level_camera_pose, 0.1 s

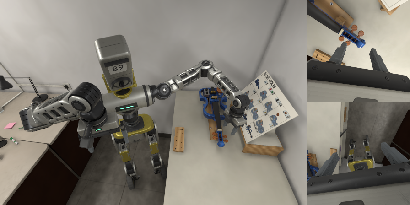R -194 436 296, 0 100 0, -97 0 -25, 110. L 377 739 560, -5 100 -2, 28 0 -96, 60. Base. Camera 931, -6 66 75, 100 9 0
R451609324500600500403500475110 L594685390495600498528500404060 B500500500

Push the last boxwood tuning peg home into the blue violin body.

L594682389500600500528500404060
